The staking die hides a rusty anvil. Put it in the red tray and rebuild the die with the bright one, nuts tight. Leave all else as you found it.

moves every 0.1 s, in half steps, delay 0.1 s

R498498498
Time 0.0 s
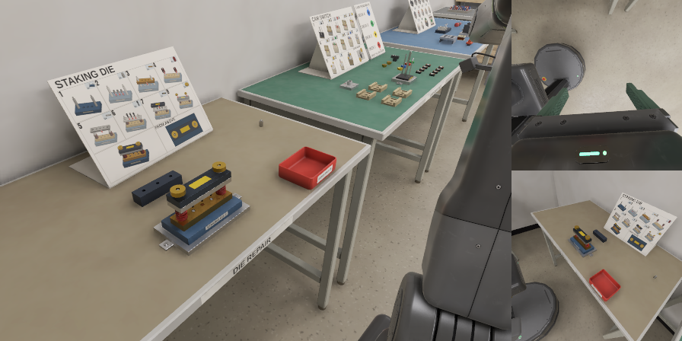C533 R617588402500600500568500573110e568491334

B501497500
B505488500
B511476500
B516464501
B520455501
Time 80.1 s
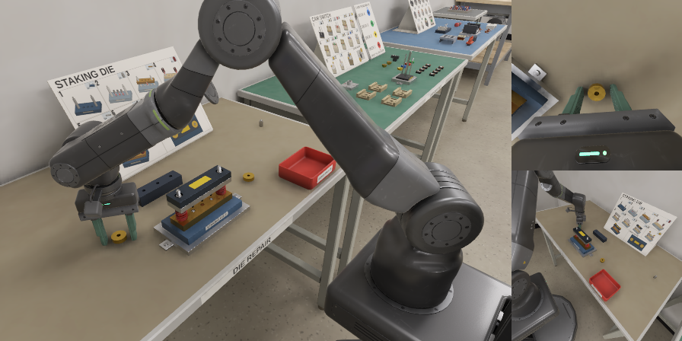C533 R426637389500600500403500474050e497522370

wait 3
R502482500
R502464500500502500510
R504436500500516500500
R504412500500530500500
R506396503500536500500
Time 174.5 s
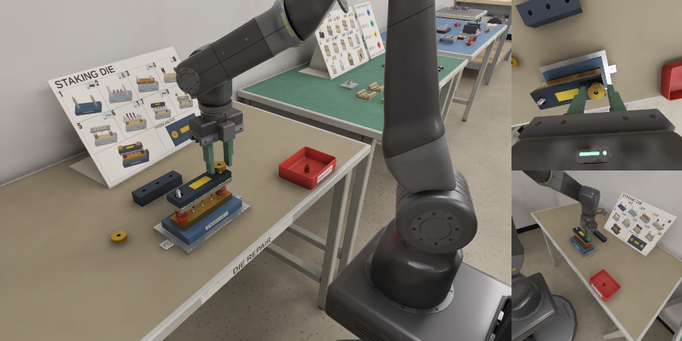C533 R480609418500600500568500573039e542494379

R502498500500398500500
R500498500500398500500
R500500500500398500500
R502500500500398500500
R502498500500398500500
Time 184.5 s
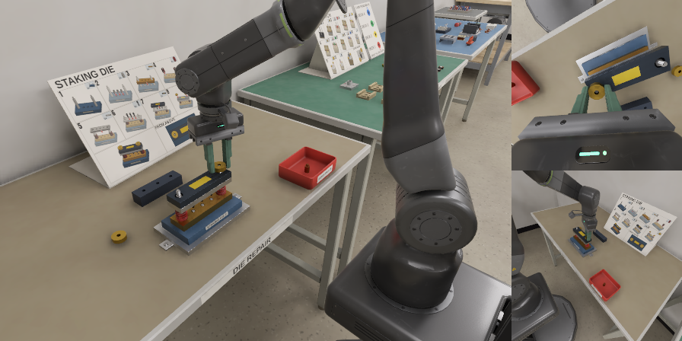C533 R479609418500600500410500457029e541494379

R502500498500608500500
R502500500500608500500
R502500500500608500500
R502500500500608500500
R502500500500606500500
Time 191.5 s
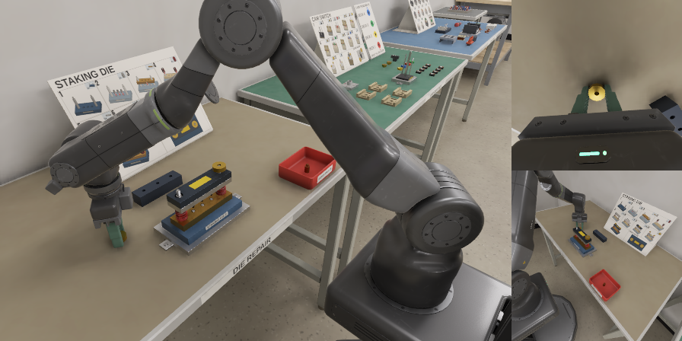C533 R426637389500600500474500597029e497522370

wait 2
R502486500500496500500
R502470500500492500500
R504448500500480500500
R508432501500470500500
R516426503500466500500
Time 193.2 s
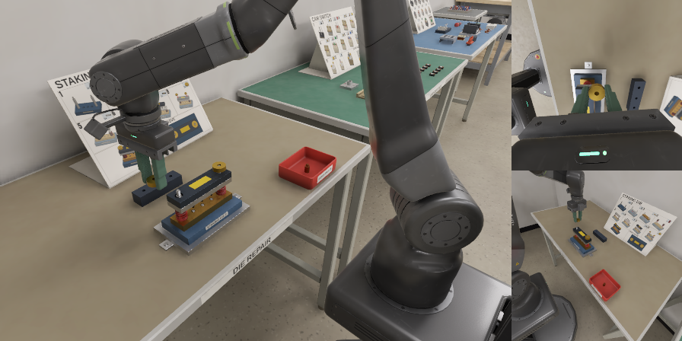C533 R452602393500600500415500553029e530498371

R538516505500468500500
R520524502500476498500
R508518501500486498500
R502508500500494500500
hold
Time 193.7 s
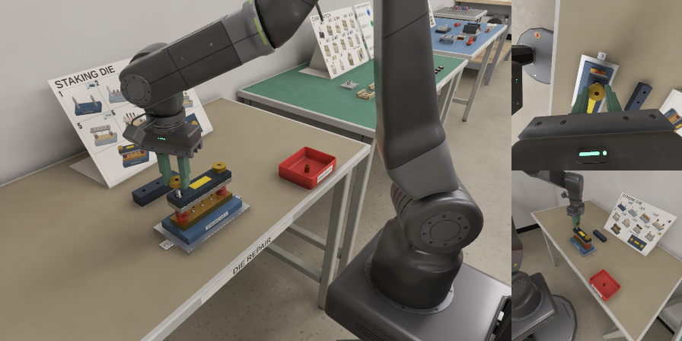C533 R461604395501600500405501530029e535496371

hold
R502504500
R502510500
R502512500
R502512500
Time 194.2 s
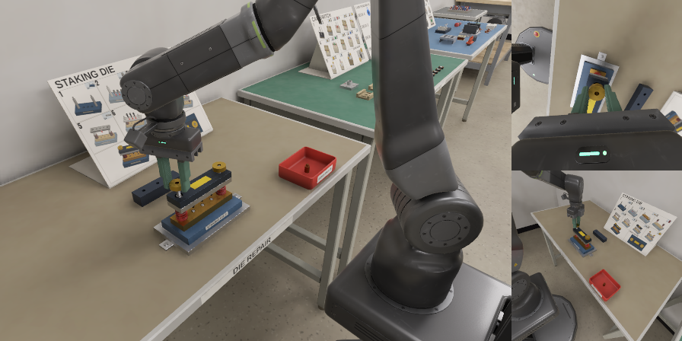C533 R460606395501600500404501529029e534496371

R502512500
R502510500
hold
hold
R502502500500542500500
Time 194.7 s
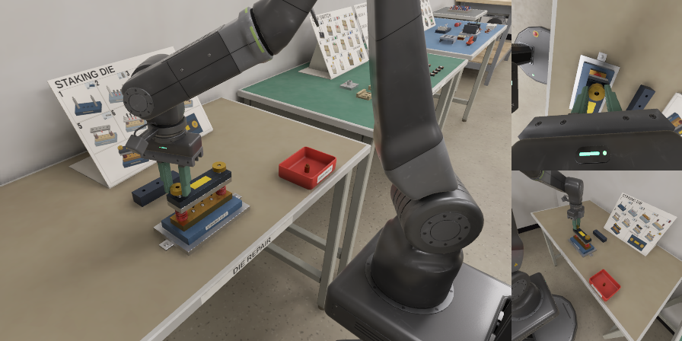C533 R460609395500600500404500529029e532497371

R502502500500586500500
R502502500500600500500
R502502500500602500500
R502502500500602500500
R502502500500602500500
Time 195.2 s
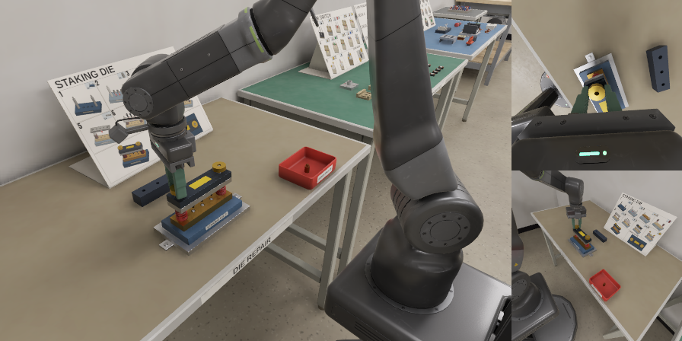C533 R460609395500600500454500589029e532497371

R504502500500604500500
R504502498500604500500
R504502498500602500500
R504502498500602500500
R504502498500602500500
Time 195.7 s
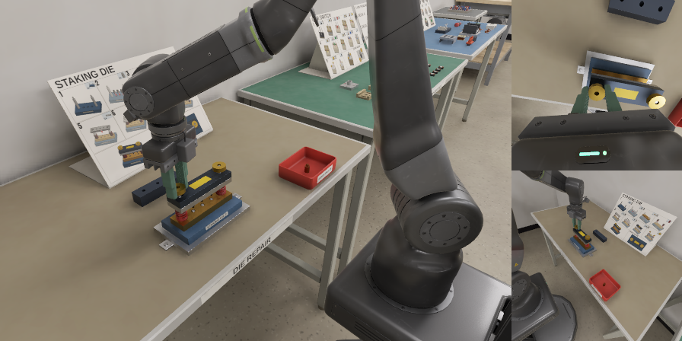C533 R460609395500600500548500588029e532497372

R502502498500602500500
R502502498500602498500
R502502498500602498500
R502502498500602498500
R502502498500602498500
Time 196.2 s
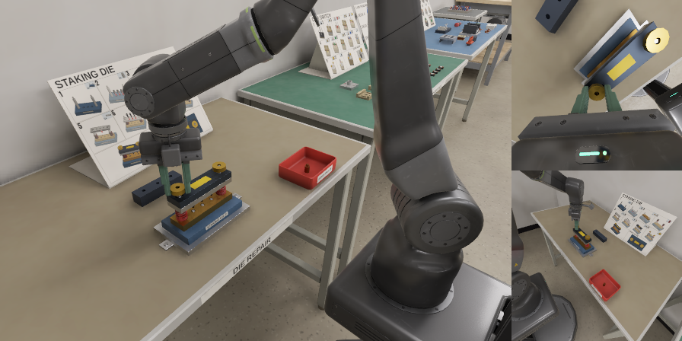C533 R460609395500600500599500510029e532497372

R502502498500604498500
R502502498500604498500
R502502498500602498500
R500502498500602498500
R500502498500602500500
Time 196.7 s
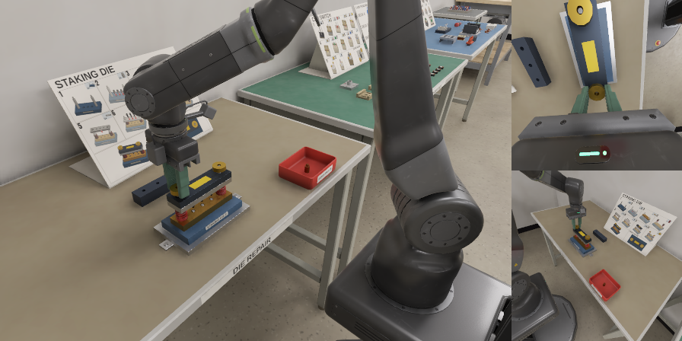C533 R461609395500600500565500424029e533497372

R500502498500594500510
R500502498500560500500
hold
hold
R502500500500498500500
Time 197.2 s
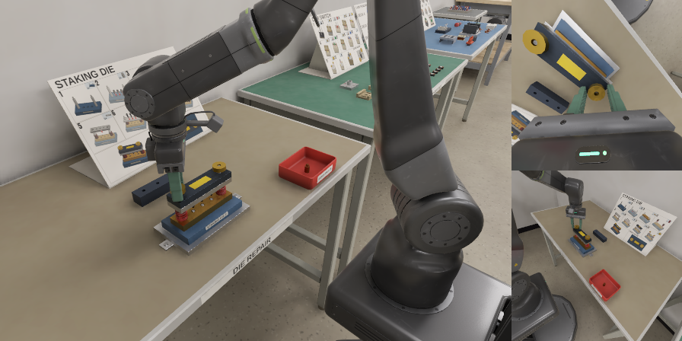C533 R460609395500600500515500401039e532497371

R502496500500484500500
R502494500500466500500
R502496500500434500500
R502498502498406500500
R502498500498396500500
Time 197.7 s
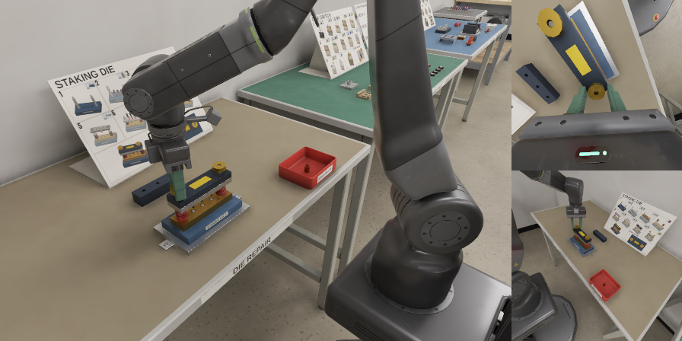C533 R460609395500600500551500414039e532497371

R504498500500392500500
R504500500500392500500
R502500500500392500500
R502498500500392500500
R502498500498392500500
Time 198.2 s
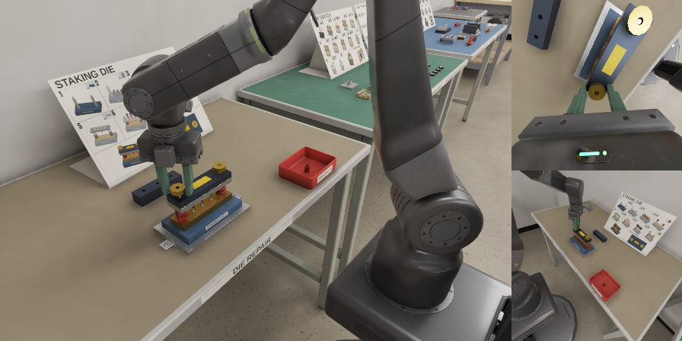C533 R460609395500600500600500500039e532497371

R502498500498392500500
R502500500500392500500
R502500500500392502500
R502498500500392500500
R504498500500392500500
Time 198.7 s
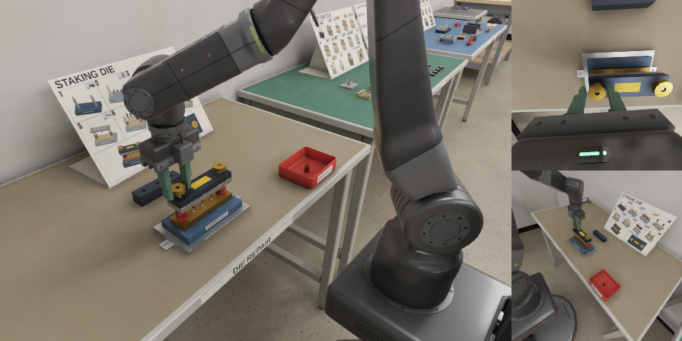C533 R460609395500600500551500586039e532497372

R502498500498392500500
R502498500500392500500
R502500500500392500500
R502500500500392500500
R502498500500392500500
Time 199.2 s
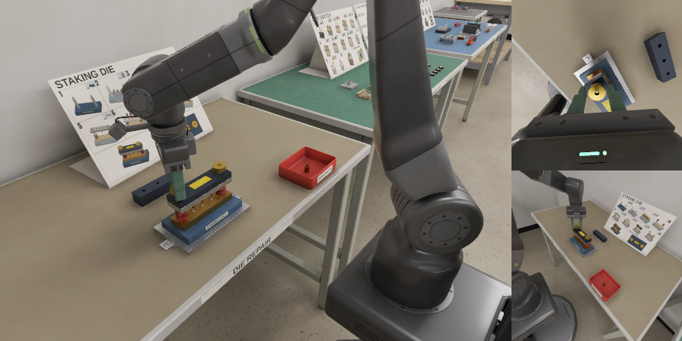C533 R460609395501600500452500588039e532497371

R504498500500392500500
R504498500498392500500
R502498500498392502500
R502500500500400502500
R502500500500438500500
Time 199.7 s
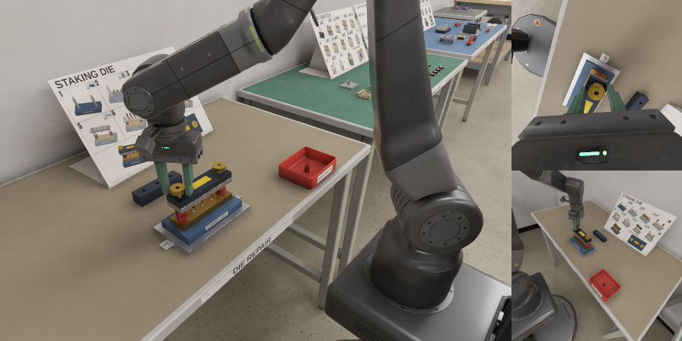C533 R460609395500600499400500503039e532497372

R502498500
R502498500500498500500
R502498500500500500461
hold
hold
hold
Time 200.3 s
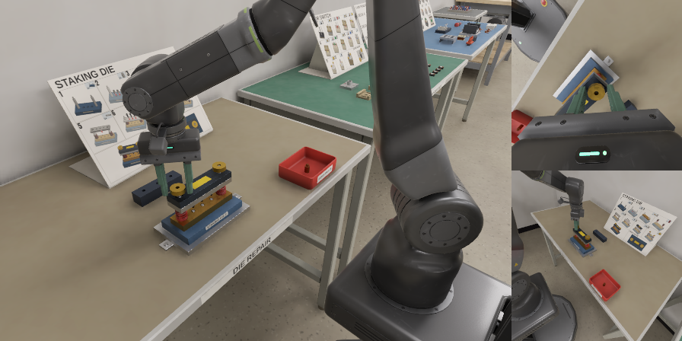C533 R460609395501600500401501485033e532497372

hold
hold
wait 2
R502500500502544502500
R502500500502588502500
R502500500500600500500
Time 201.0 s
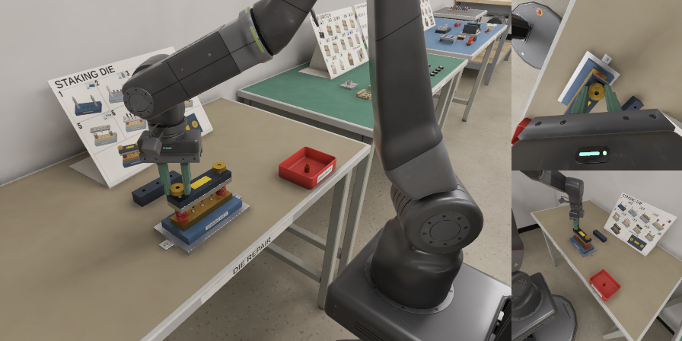C533 R461609395500600500400500509029e532497372

R502500500500602500500
R502500500500602500500
R502500500500602500500
R502500500502602500500
R502500500500602500500
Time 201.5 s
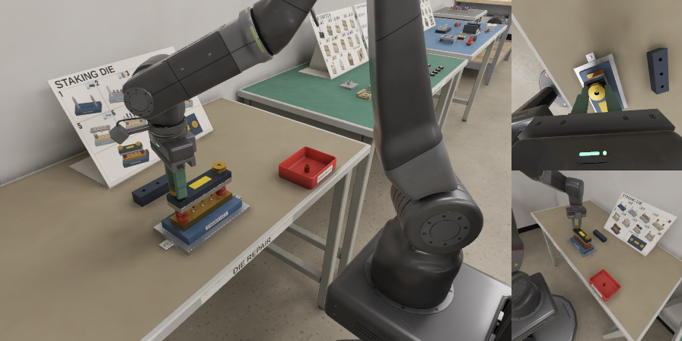C533 R460609395500600500452500587029e532497372

R502500500500602500500
R502500500502602500500
R502500500500602500500
R502500500500602498500
R502500500500602498500
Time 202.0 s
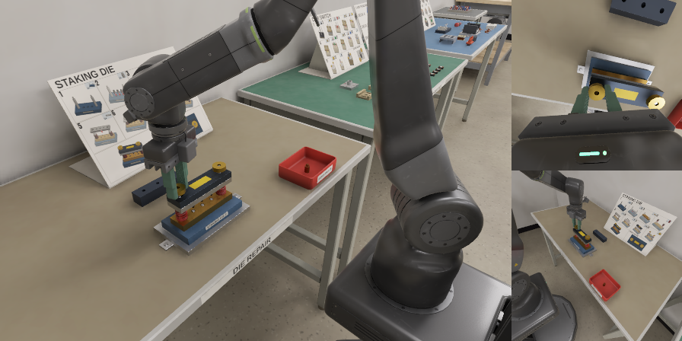C533 R460609395500600500546500589029e533497372

R502500500500602500500
R502500500500602500500
R502500500500602498500
R502500500500602498500
R502500500500602498500
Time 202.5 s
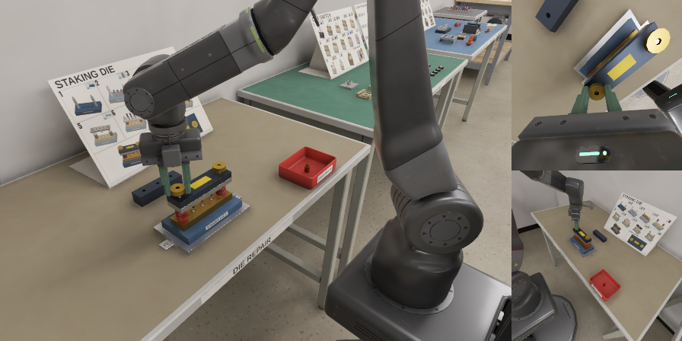C533 R460609395500600500599500512029e532497372

R502500500500602498500
R502500500500602498500
R502500500500602498500
R502500500500602498500
R502500500500602498500
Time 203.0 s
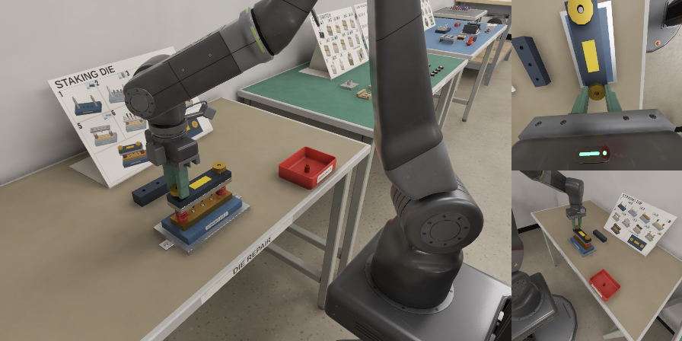C533 R461609395500600500565500424029e532497372

R502498500500596500510
R502498500500560500500
hold
hold
R502500500500492500500
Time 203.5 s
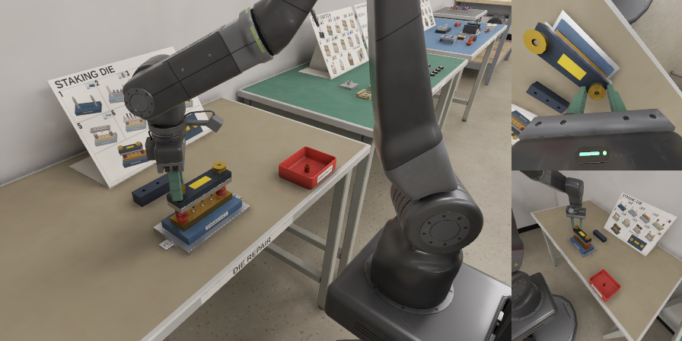C533 R460609395500600500515500401039e532497372

R502500500500456500500
R502498500500418500500
R502498500500402500500
R502498500500398500500
R502500500500398500500
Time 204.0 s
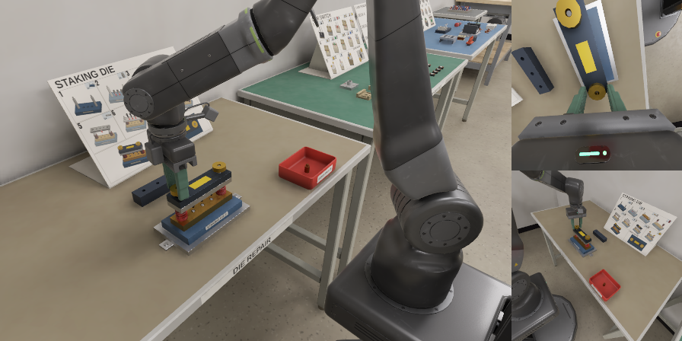C533 R460609395500600500569500428039e532497371

R502500500498398500500
R502498500498398500500
R502498500500398500500
R504498500500398500500
R504498500500398500500
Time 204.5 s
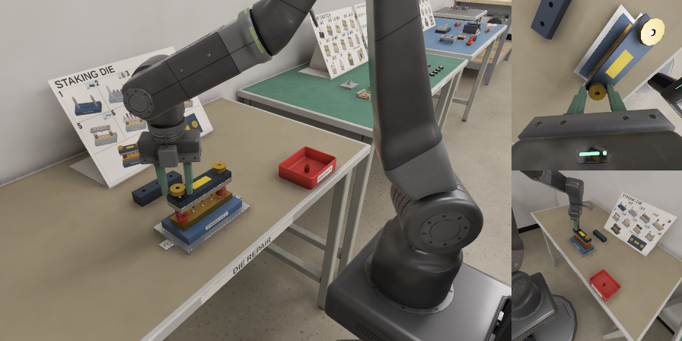C533 R460609395500600500598500518039e532497372

R502498500500398500500
R502500498500398500500
R502500500498398500500
R502498500498398500500
R502498500500398500500
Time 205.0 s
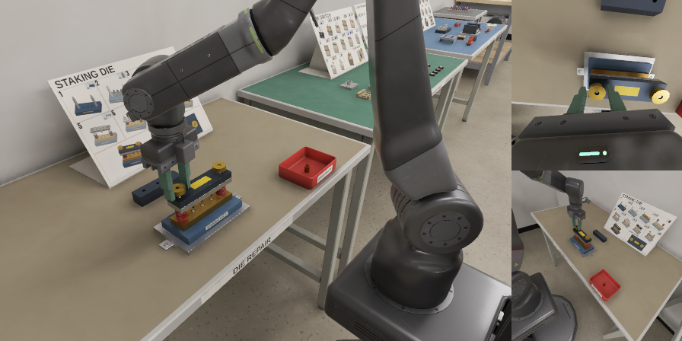C533 R460609395500600500540500592039e532497372

R502498500500398500500
R502498500500398500500
R504500500500398502500
R504500500500398502500
R502498500500398500500
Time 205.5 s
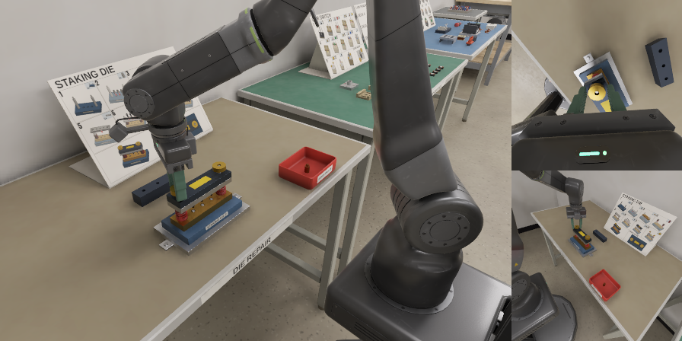C533 R461609395500600500446500584039e532497371

R500498500500398500500
R502498500500398500500
R502498500500398500500
R502498500500398500500
R502500500500398500500
